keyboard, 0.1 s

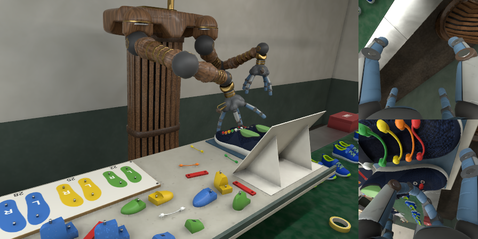R 369 460 1387, 42 91 -1, 19 -8 98, 0, tips 0 -9 165, 131 0 169, 0 6 166, -131 0 168. L 560 337 1800, 0 100 0, -79 0 -62, 195, tips 0 110 179, 110 0 179, 0 -110 179, -110 0 179. Base. Camera 557, 1 31 95, 100 -4 0

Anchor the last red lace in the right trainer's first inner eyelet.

R> a1 f2
